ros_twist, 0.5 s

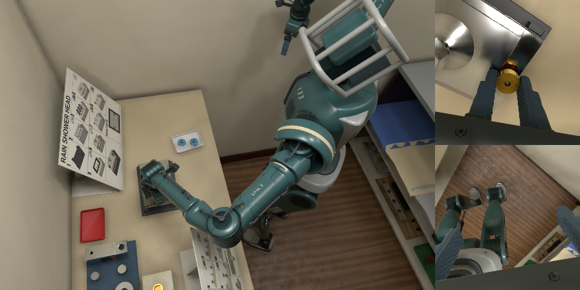R 249 -251 347, 0 0 -100, 0 -100 0, 110. L 424 452 81, 1 0 -100, -85 53 -1, 24. Base. Camera 90 778 1195, 19 -48 -85, -89 -46 6

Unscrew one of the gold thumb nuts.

right_twist: {linear: {x: 0.000, y: 0.000, z: 0.000}, angular: {x: 0.00, y: 0.00, z: 0.00}}
right_gripper: {position: 0.110}
left_twist: {linear: {x: 0.000, y: -0.001, z: 0.001}, angular: {x: -0.01, y: 0.01, z: 2.01}}
left_gripper: {position: 0.017}
cmd_vel: {linear: {x: 0.000, y: 0.000}, angular: {z: 0.000}}
